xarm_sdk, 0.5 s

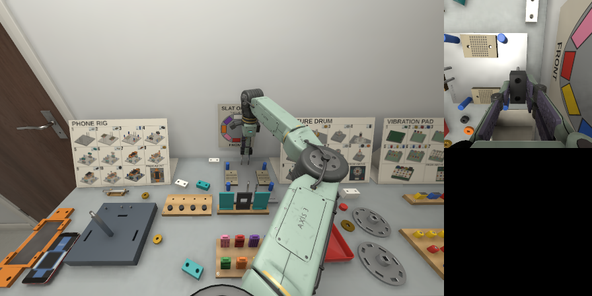R 843 -117 116, 0 0 -100, 100 0 0, 27. Base. Head 0 36. Camera 243 0 557, 81 0 -59, 0 -100 0
arm.set_servo_cartesian([843.2, -117.3, 115.7, 180.0, 0.1, 90.0])
arm.set_gripper_position(192)
base.move(0.0, 0.0, 0.0)
head.move(0.0, 36.0)

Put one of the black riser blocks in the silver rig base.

arm.set_servo_cartesian([843.2, -117.4, 53.6, 180.0, 0.0, 90.0])
arm.set_gripper_position(132)
head.move(0.1, 36.0)
